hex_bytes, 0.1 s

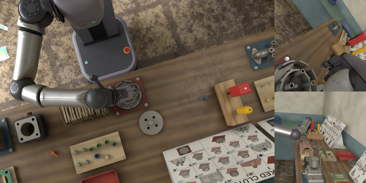R -42 980 104, 1 100 -2, 96 0 29, 60, tips 13 -11 103, 13 86 105, 5 37 66, -8 33 55. Base. Camera 1122, 0 99 11, 100 0 0

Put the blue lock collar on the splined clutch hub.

800800800800800800433800800800800800800800800800800800800800800800
